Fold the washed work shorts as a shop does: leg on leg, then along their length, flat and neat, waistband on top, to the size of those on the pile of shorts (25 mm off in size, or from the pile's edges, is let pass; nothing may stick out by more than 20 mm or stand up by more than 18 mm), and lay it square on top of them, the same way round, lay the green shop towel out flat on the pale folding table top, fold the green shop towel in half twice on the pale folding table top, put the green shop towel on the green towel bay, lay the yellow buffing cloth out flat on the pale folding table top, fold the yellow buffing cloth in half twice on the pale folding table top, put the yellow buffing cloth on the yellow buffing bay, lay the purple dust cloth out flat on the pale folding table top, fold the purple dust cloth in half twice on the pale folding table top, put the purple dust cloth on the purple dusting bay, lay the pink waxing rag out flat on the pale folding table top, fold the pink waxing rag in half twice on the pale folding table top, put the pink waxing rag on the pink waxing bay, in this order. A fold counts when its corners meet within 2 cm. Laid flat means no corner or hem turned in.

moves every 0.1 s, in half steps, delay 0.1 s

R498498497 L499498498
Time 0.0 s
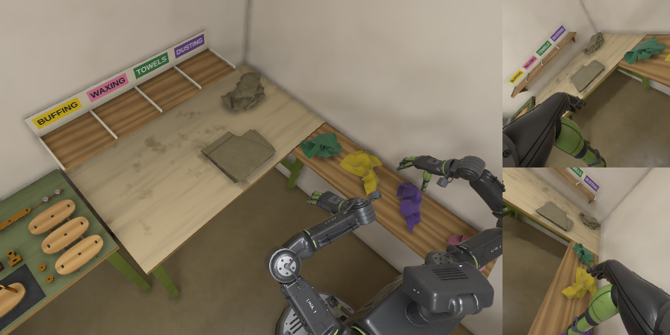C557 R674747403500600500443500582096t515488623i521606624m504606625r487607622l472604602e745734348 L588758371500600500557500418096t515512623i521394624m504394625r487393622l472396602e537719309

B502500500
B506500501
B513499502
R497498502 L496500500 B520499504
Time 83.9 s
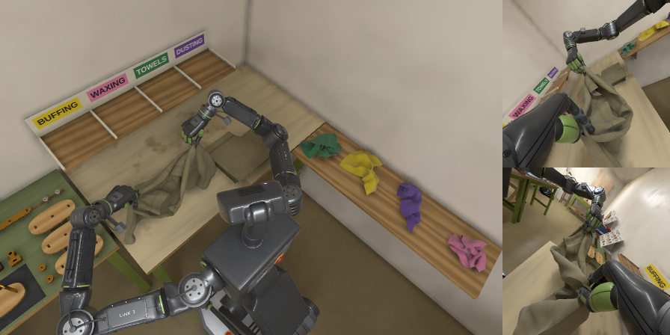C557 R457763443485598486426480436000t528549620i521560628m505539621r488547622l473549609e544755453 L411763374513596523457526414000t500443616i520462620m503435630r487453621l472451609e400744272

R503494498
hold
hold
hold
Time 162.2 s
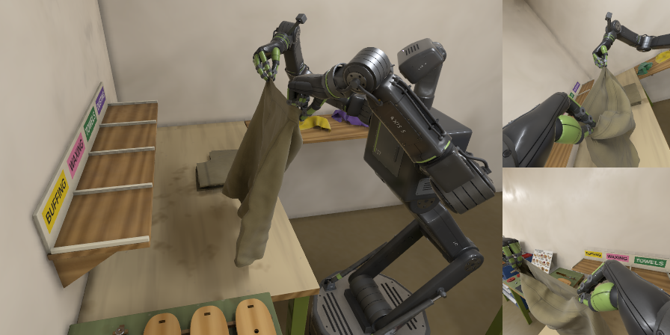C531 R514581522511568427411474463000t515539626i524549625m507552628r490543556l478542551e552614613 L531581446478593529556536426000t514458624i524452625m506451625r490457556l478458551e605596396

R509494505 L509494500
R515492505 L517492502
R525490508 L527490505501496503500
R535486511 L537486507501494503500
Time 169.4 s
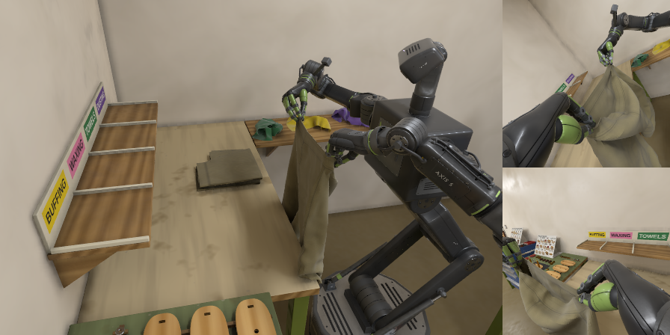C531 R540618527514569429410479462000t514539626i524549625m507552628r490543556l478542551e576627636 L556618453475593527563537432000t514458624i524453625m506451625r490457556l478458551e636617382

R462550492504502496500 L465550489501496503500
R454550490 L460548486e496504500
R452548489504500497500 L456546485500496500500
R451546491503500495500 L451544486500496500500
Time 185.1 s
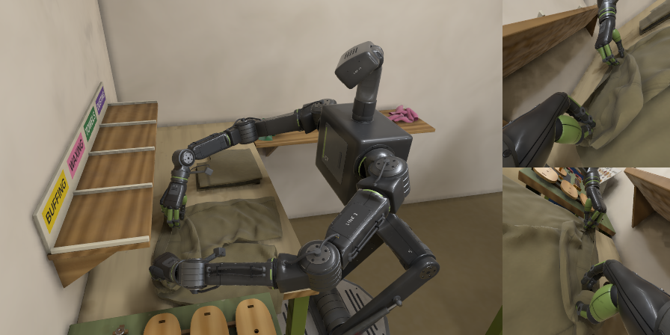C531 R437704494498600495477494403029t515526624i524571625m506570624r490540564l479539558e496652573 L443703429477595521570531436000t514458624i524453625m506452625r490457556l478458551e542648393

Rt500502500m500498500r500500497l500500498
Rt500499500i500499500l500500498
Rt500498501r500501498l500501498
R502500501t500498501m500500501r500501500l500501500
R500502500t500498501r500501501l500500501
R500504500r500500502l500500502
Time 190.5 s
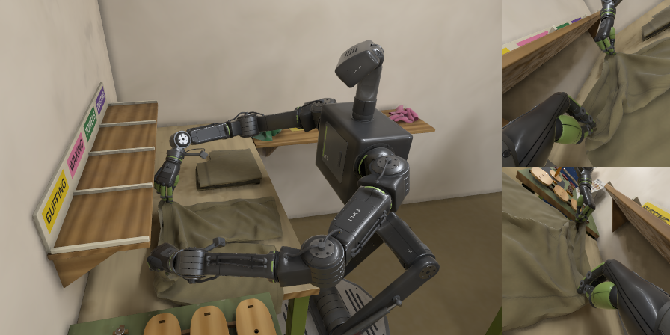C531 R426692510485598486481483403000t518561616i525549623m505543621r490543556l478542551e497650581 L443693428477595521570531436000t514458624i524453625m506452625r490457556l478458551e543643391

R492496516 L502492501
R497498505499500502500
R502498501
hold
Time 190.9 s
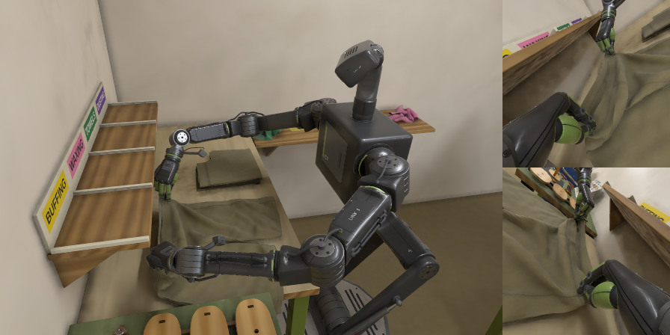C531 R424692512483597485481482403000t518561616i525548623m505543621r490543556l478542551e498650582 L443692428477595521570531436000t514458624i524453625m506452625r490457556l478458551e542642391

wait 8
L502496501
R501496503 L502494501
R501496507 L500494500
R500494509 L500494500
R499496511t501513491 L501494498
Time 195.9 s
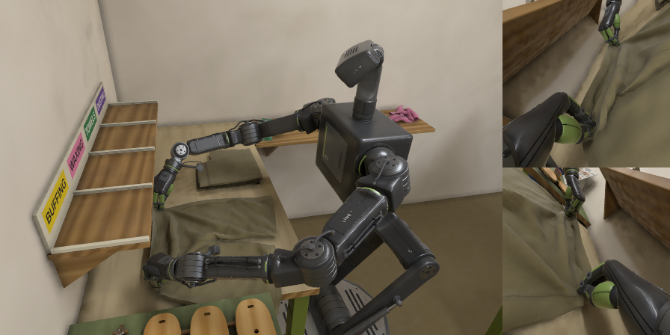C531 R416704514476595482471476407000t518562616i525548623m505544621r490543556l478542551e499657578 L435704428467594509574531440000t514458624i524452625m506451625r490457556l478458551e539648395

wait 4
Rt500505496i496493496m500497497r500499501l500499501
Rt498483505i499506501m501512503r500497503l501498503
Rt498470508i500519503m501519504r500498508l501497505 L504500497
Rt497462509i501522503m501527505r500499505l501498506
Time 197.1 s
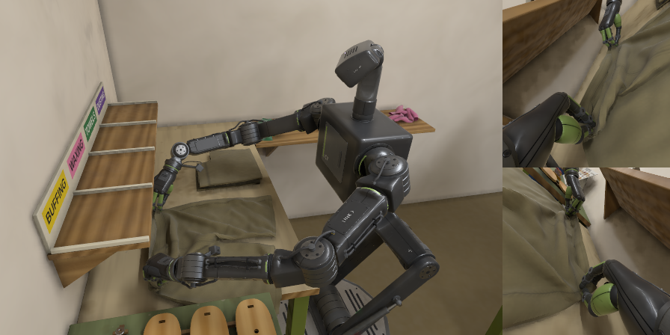C531 R416704515476595482471476407023t516532622i525568625m506572625r490541563l479539558e499657578 L435705428467594509574531441000t514458624i524453625m506452625r490457556l478458551e540648395

Rt499506500i499496500m500493500r500500502
Rt499515501i500492500m499489500
Rt500512500i500494500
Ri500498500
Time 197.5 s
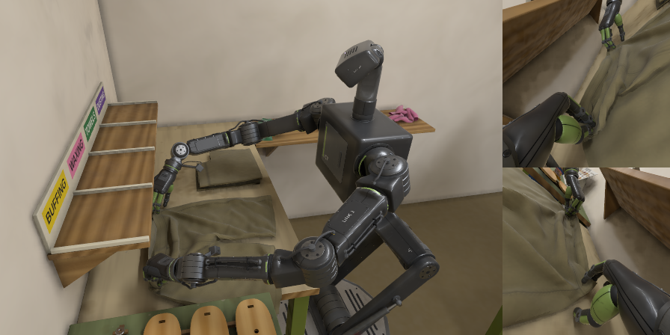C531 R416704514476595482471476407043t515516624i524573625m507575625r490540566l479539560e499657578 L436705428467594509574531441000t514458624i524453625m506452625r490457556l478458551e540648395

hold
Rm500499500
hold
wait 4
R503476504500502500500
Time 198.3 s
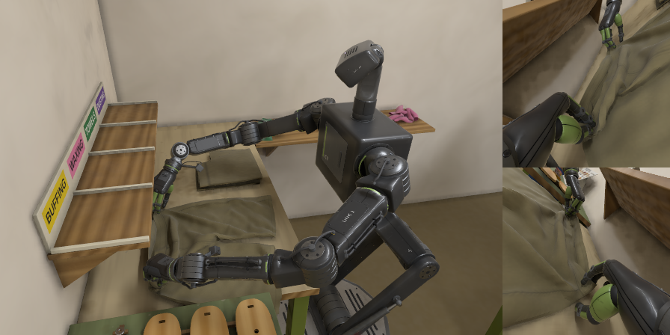C531 R416704514476595482471476407034t515522624i524571625m506572625r490541566l479539560e499657578 L436705428467594509574531441000t514458624i524453625m506452625r490457556l478458551e540648395

R504456506499504497500
R506442510500504496500
R512436511499504493500
R528436512500504491500
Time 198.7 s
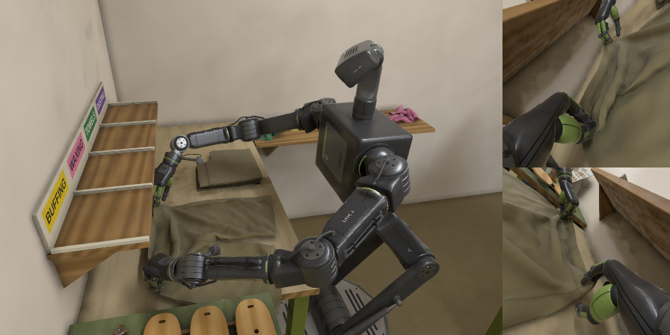C531 R417695516478596483469476408034t515522624i524571625m506572625r490541566l479539560e499654581 L436705428467594509574531441000t514458624i524453625m506452625r490457556l478458551e540648395

R541440516504502488500
R560448524505502487500
R572450530505502487500e522472563
R583456535503502486500
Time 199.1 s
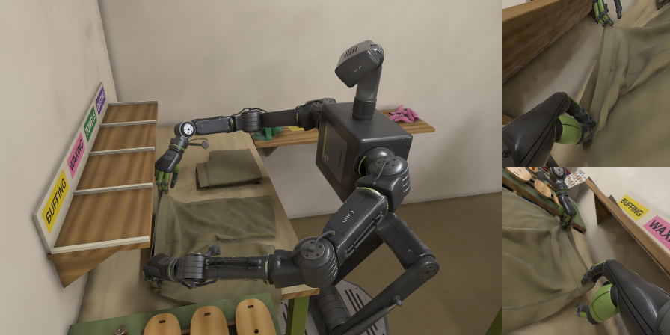C531 R427684520486598485465481408035t515522624i524571625m507574626r490541566l479539560e501649590 L436705428467594509574531441000t514458624i524452625m506452625r490457556l478458551e540648395

R587458537503502486500
R584462538505504489500m499492498
R581464539506504492500m498487496
R580466541505506494500m498481495 Lt506462478i492519490
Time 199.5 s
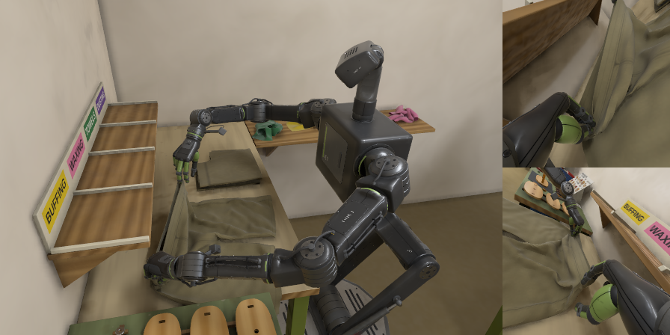C531 R445676526494599488462487408042t515522624i524571625m508587628r490541566l479539560e508644604 L436704430467594510574532440000t515457624i525452625m506451625r490457556l478458551e539648395

R581468543506506496500m498475494
R581470543508506497500m498468493e549468554
R581470543508508497500m497461491
R582470546506510496500m496453488 L499508466496494500500
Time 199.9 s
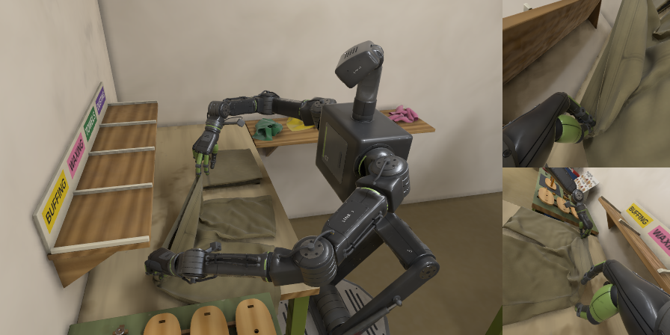C531 R465671533497600494460494409050t515522624i524571625m509602627r490541566l479539560e519638617 L436703433468594512572532439000t516455624i526450626m507449626r490457556l478458551e539648396

R582472551506510496500m496445485
R579476551505508498500m498437485
R571478550504508500500m500428489
R561480544503508499500m498421495
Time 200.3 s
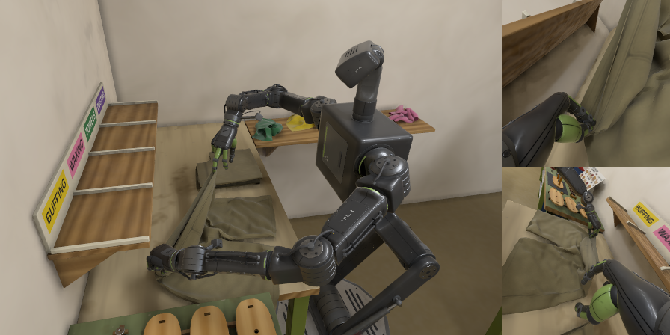C531 R480668538500600500458500409063t515522624i524571625m510629619r490541566l479539560e526634623 L437702436468594513571533437000t516454624i526450626m508448627r490457556l478458551e539648396

R494498495499500502500m495412495 L501498498500500500500
hold
R487496500492500503500
hold
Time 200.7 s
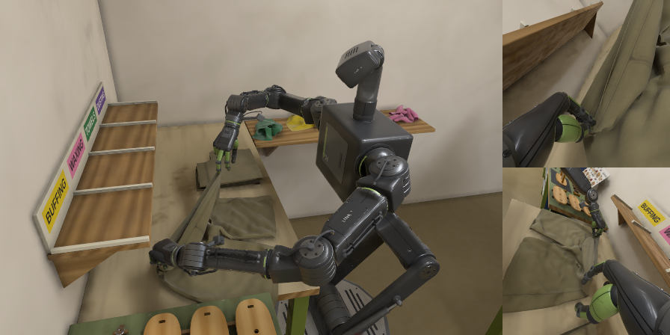C531 R480669537501600503458503409053t515522624i524571625m506608625r490541566l479539560e525635622 L438702440469594516568534435000t516454624i526450626m508448627r490457556l478458551e539648396

hold
hold
R503492513
hold
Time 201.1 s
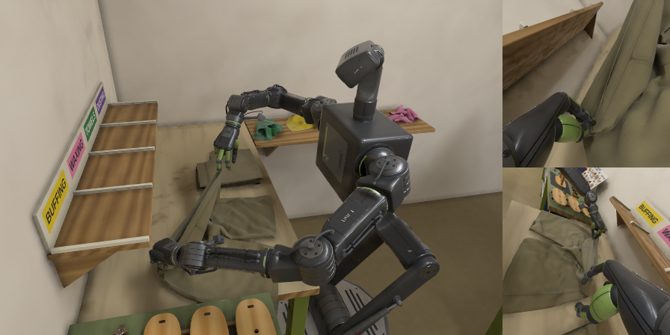C531 R481669537501600501458501409052t515522624i524571625m506608625r490541566l479539560e526635623 L438701440469594516568534435000t516454624i526450626m508448627r490457556l478458551e539648396

hold
hold
hold
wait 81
R493494505498502504500
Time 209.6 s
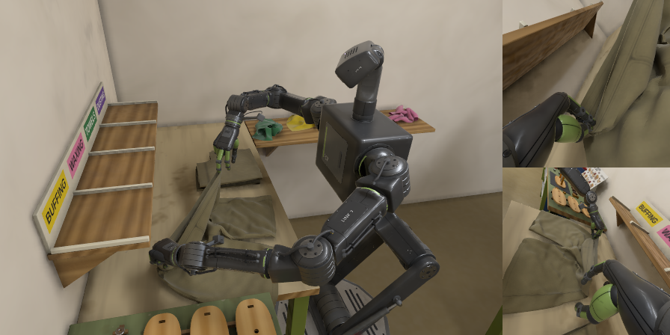C531 R480669537501600501458501409052t515522624i524571625m506608625r490541566l479539560e526635623 L438701440469594516568534435000t516454624i526450626m508448627r490457556l478458551e539648396

R482494495496502504500 L495508462
R471498483494500504500m499438486
R461500476494500504500 L494508463
R453506474494500504500 L494506463
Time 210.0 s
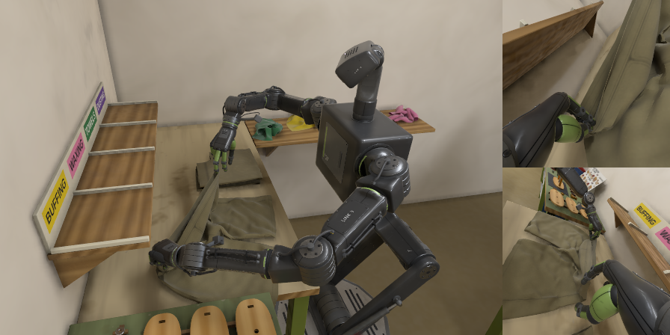C531 R476669533499600498459498409046t515522624i524571625m508595627r490541566l479539560e523637620 L438701439469594516568534435000t516454624i526450626m508448627r490457556l478458551e539649396

R450510475493498505500 L493506465
R446510482493498505500 L494504468
R443512489494498508500 L497504471
R441516493494498508500e481510479 L498502472
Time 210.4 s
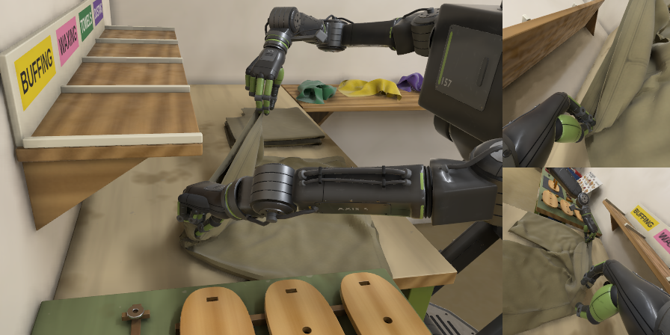C525 R511581495497600493458492409031t515522624i524570625m509568624r490541566l479539560e565550580 L481611406469594516567533434000t516454624i526450626m507449626r490457556l478458551e582558364

R440520496495498511500i500502501m497479488 L499502473
R437522497495498511500i500503501m497483490 L497502472
R435526496495498511500m498487492 L496504471
R438526495497498512500m498490494 L497506474
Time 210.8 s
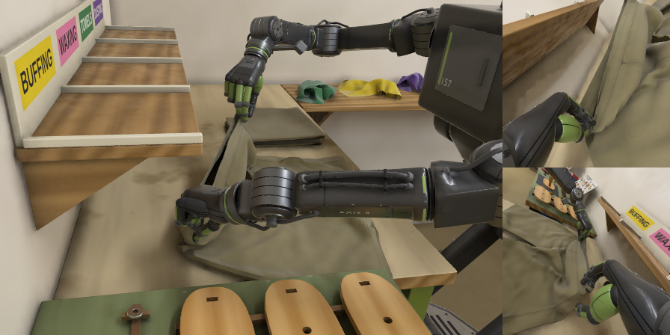C525 R500585493492599489461486409028t515522624i524571626m509559621r490541566l479539560e562553576 L481611404469594515568533434000t515454624i526450626m507449626r490457556l478458551e583558364

R442526493497498512500m499492496 L500504476
R442526491495500511500m498495497 L499502478497496501500
R441528490495500511500m499497499 L500502480497494501500
R442532488497498512500i500501499m499500500 L500502482496492500500
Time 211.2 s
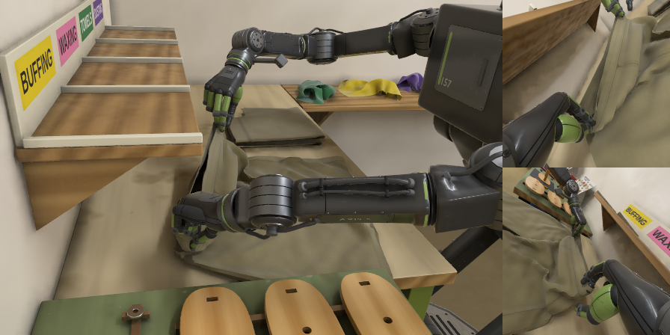C525 R487591491485598485464481409028t515522624i524572626m508558620r490541566l479539560e557557569 L480612400469594514568533435000t515454624i525450626m506449626r490457556l478458551e583559364

R446534488497498512500m499502501 L501502483495490502500
R449534491498500510500m499504501 L501500485495490502500
R454530494498500510500i499500500m498505502 L500500487496492500500
R465524495498500508500i500499500m498505502 L501500489497494501500
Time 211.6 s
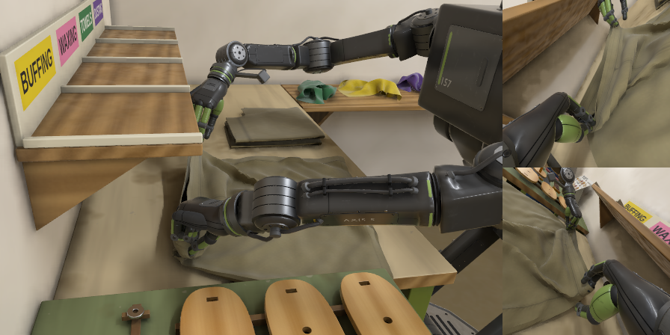C525 R475599489479596483466476409030t515522624i524573625m508563622r490541566l479539560e553562561 L480613397467594509572531438000t515454623i525450626m506449626r490457556l478458551e584558362

R475516497499500506500m499504502
R487506499i500498500m499503501 L504498497500498500500
Rm500502501 L504498497
Rm500502500
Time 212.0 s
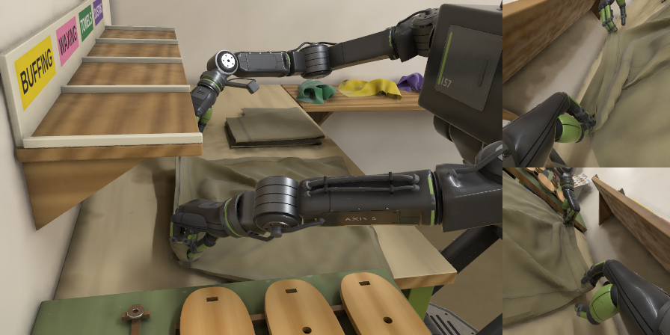C525 R468603488475595482468474409034t515522624i524572625m506569625r490541566l479539560e551564556 L479613395467594507574530440000t515454624i526450626m506450626r490457556l478458551e584557362

R502498501m500501500
Rm500501500
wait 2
Rm500499500
Ri500499501
R501500498
R501502498
R499508497
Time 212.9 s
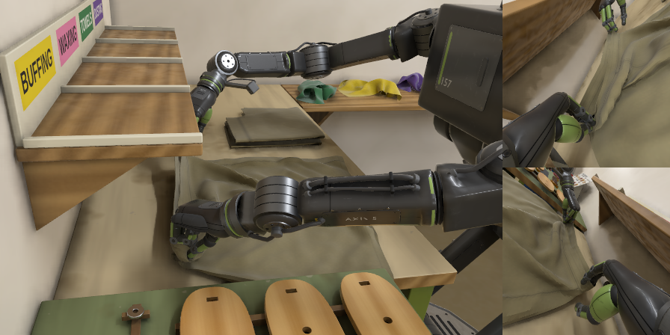C525 R468603488475595482468474409034t515522624i524571626m506572625r490541566l479539560e551564555 L480613395467594507574530440000t515454624i526450626m506450626r490457556l478458551e584557362

R497516496i500500499m500499500
R495520496i500501499
R495520496502498501500m500499500
R495520496503498499500m500499500
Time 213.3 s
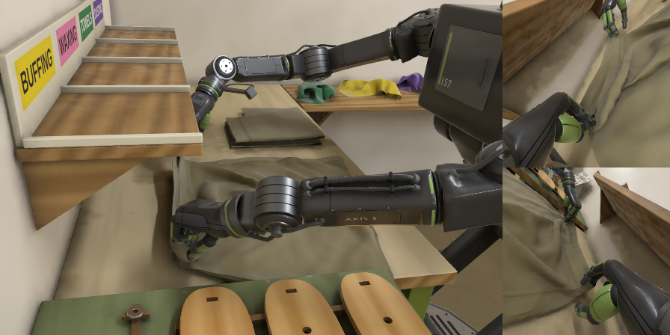C525 R467606487475595482468474409034t515522624i524571625m506572625r490541566l479539560e551565553 L480613395467594507574530440000t515454624i526450626m506450626r490457556l478458551e584557362

R498522495e492500483
R499518497
R499510497
R501504498502500501500
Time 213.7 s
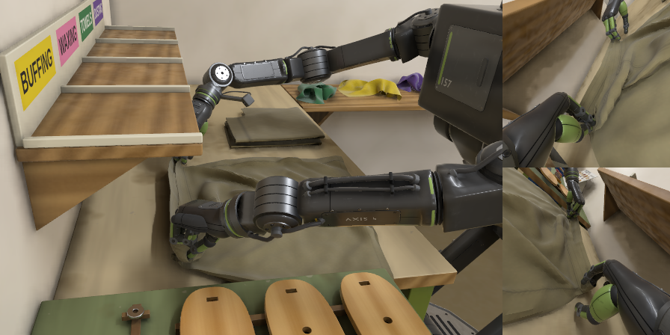C525 R466611486476595483468475408034t515522624i524571625m506571625r490541566l479539560e550566551 L479613395467594507574530440000t515454624i526450626m506450626r490457556l478458551e584557362

hold
hold
hold
hold
Ri497512500m498511500
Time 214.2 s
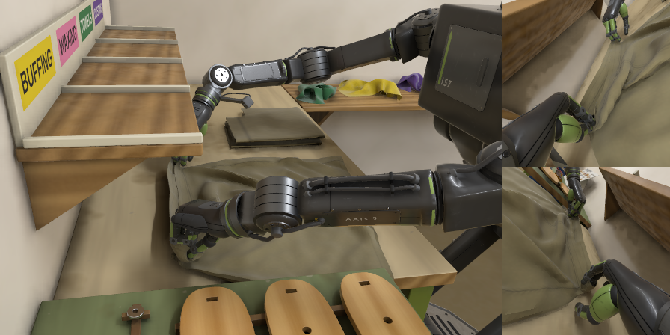C525 R466612486475595483469476408034t515522624i524571625m506571625r490541566l479539560e550566550 L480613395467594507574530440000t515454624i526450626m506450626r490457556l478458551e584557362

Ri497517501m498514502
Ri498517500m499516502
Ri499512500m500517501
Rm500517499
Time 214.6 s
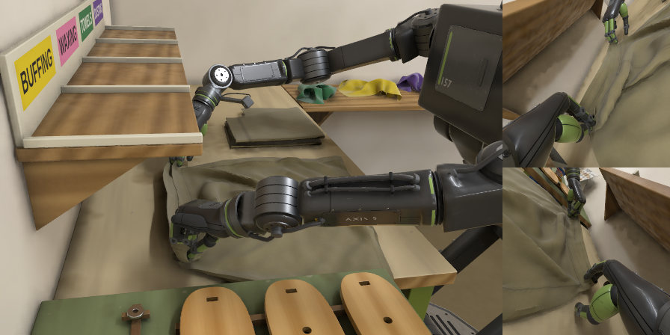C525 R466612486475596483469476408051t515522624i521589626m504587627r490541566l479539560e550566550 L480613395467594507574530440000t515454624i526450626m506450626r490457556l478458551e584557362

Rm500517499
Rm500517497
Rm500517496
Rm500515496
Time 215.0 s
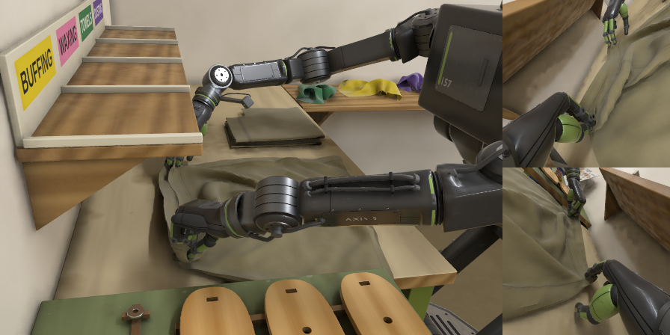C525 R466612486475596483468476408065t515522624i521594626m504611625r490541566l479539560e550566550 L480613395467594507574530440000t515454624i526450626m506450626r490457556l478458551e584557362

Rm500511497
Rm500507498
hold
hold
hold
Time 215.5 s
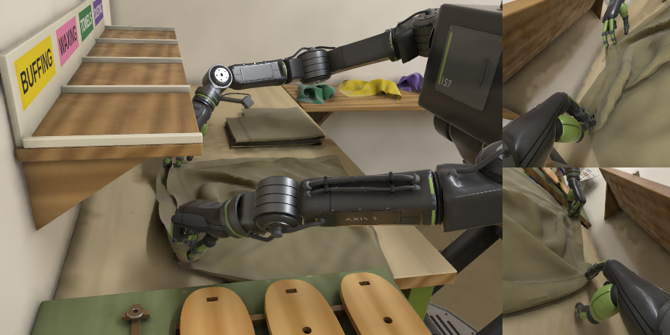C525 R466612486475596483469476408071t515522624i521594626m505622622r490541566l479539560e550566550 L480613395467594507574530440000t515454624i526450626m506450626r490457556l478458551e584557362

R502494496
R503488495
R502482492
R502480492
R502478492
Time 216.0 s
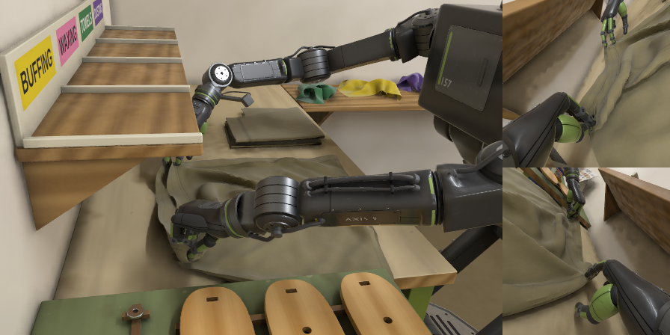C525 R466610485475596483468476408070t515522624i521594626m505622622r490541566l479539560e549565550 L480613395467594507574530440000t515454624i526450626m506450626r490457556l478458551e584557362

R503476493
R504474495
R506474501
R508474502
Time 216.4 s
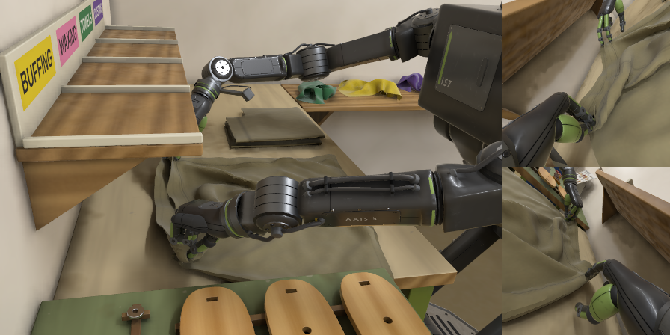C525 R466606484475596483468476408070t515522624i521594626m505622622r490541566l479539560e549564550 L479613395467594507574530440000t515454624i526450626m506450626r490457556l478458551e584557362

R508474502
R507474503
R507476503
R507480503
